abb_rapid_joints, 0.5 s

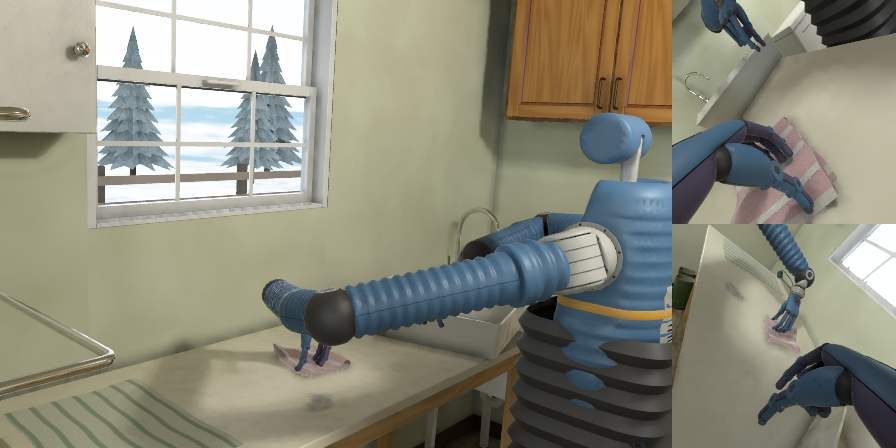R joints 82 41 -96 135 42 -62 60, 492 16 130, 6 6 -100, 70 70 8, 19, tips 17 17 144, 15 66 142, 7 36 77, -9 31 71. L joints 68 57 -81 91 116 -68 -78, 688 332 19, 1 -2 -100, 19 98 -2, 57, tips 14 -6 144, 23 -77 142, 6 -78 142, -11 -79 137. Torso joints 452. Camera -521 1585 703, 66 -73 -16, -73 -68 5
T_ROB_R: MoveAbsJ [82.2,40.6,-95.6,135.3,42.4,-62.1,60.4], vmax, fine, tool0;
T_ROB_R: g_MoveTo 18.6;
T_ROB_R: Set_thumb [16.6,17.4,144.5];
T_ROB_R: Set_index [15.1,66.1,142.4];
T_ROB_R: Set_middle [6.5,35.9,76.6];
T_ROB_R: Set_ring [-8.8,31.3,70.5];
T_ROB_L: MoveAbsJ [68.4,56.9,-81.5,90.7,115.7,-67.7,-78.0], vmax, fine, tool0;
T_ROB_L: g_MoveTo 56.9;
T_ROB_L: Set_thumb [14.5,-5.6,143.6];
T_ROB_L: Set_index [23.1,-76.6,141.9];
T_ROB_L: Set_middle [6.0,-78.2,141.7];
T_ROB_L: Set_ring [-10.9,-78.8,137.2];
Set_torso [451.9];

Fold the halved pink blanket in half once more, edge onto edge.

T_ROB_R: MoveAbsJ [82.2,40.5,-95.5,135.3,42.4,-62.1,60.4], vmax, fine, tool0;
T_ROB_R: g_MoveTo 18.4;
T_ROB_R: Set_thumb [14.8,16.8,144.1];
T_ROB_R: Set_index [14.9,66.7,142.4];
T_ROB_R: Set_middle [6.9,35.8,79.0];
T_ROB_R: Set_ring [-8.8,31.3,70.6];
T_ROB_L: MoveAbsJ [68.3,57.0,-81.3,90.8,115.8,-67.8,-78.2], vmax, fine, tool0;
T_ROB_L: g_MoveTo 73.3;
T_ROB_L: Set_thumb [15.5,5.5,141.6];
T_ROB_L: Set_index [23.1,-84.6,142.4];
T_ROB_L: Set_middle [6.0,-83.0,142.5];
T_ROB_L: Set_ring [-10.9,-83.5,137.7];
